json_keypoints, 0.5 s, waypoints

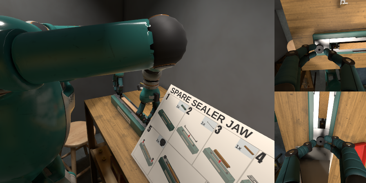R 436 -64 86, 0 0 -100, 95 30 0, 19, tips 0 -19 144, 12 18 146, -12 17 146. L 380 246 88, 0 0 -100, 6 -100 0, 18, tips 0 17 144, 12 -18 146, -12 -18 146. Base. Camera 185 -606 486, 31 85 -42, 95 -32 5
{"right": {"points": [435.6, -63.5, 206.4, 417.3, -69.6, 86.3, 454.5, -57.8, 86.4], "thumb": [0.0, -18.6, 144.5], "index": [11.5, 18.4, 146.0], "middle": [-11.5, 16.6, 146.1]}, "left": {"points": [380.0, 245.2, 207.7, 381.2, 226.5, 87.6, 379.0, 264.5, 87.7], "thumb": [0.0, 17.4, 144.3], "index": [11.5, -18.0, 145.7], "middle": [-11.5, -17.6, 146.0]}, "base": [0.0, 0.0, 0.000]}

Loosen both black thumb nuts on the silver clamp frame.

{"right": {"points": [435.7, -61.9, 203.9, 420.1, -44.7, 83.9, 451.1, -79.7, 83.9], "thumb": [0.0, -22.7, 145.1], "index": [11.5, 22.1, 146.8], "middle": [-11.5, 22.3, 146.4]}, "left": {"points": [377.8, 246.6, 204.8, 355.4, 236.2, 84.7, 400.8, 257.1, 84.8], "thumb": [0.0, 23.9, 145.0], "index": [11.5, -23.0, 145.8], "middle": [-11.5, -22.6, 146.0]}, "base": [0.1, -0.1, 0.000]}
